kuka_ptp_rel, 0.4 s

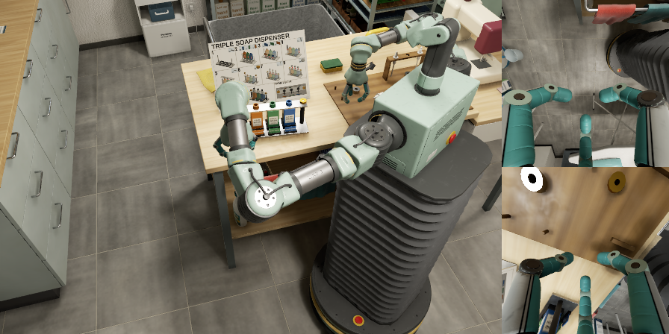R joints 82 54 -93 122 -131 101 73, 411 -248 93, 0 0 -100, -81 59 0, 42, tips 0 -29 146, 25 15 147, -25 14 147. L joints 100 85 -69 116 -144 159 -124, 321 460 314, 0 0 -100, 0 -100 0, 44, tips 0 30 132, 26 -15 133, -26 -15 133. Torso joints 433. Base. Camera -363 997 1231, 51 -44 -74, -68 -73 -4

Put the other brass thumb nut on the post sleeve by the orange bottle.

R: PTP_REL {A1 -0.30, A2 12.60, A3 -6.41, A4 2.64, A5 -0.10, A6 -8.32, A7 -35.51}
L: PTP_REL {A1 -0.03, A2 -0.06, A3 -0.02, A4 -0.08, A5 -0.01, A6 -0.04, A7 0.00}
L: GRIP(43.7)
